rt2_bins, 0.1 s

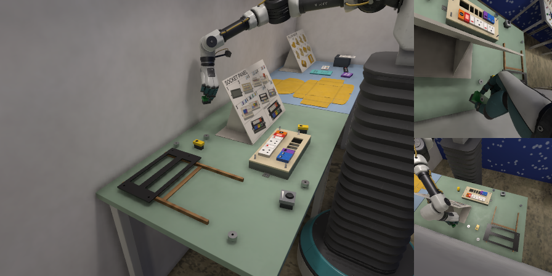R 221 -738 171, -6 -39 -92, 52 77 -36, 10, tips 17 29 124, 17 62 125, 7 45 63, -11 43 56, -22 42 51. Base. Camera 1164 -61 599, -70 -52 -48, -57 82 -4

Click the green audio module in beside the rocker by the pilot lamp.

0 134 129 128 129 125 117 255 128 128 128 128 128 128 128 128 128 128 128 128 128 128 128 128 128 128
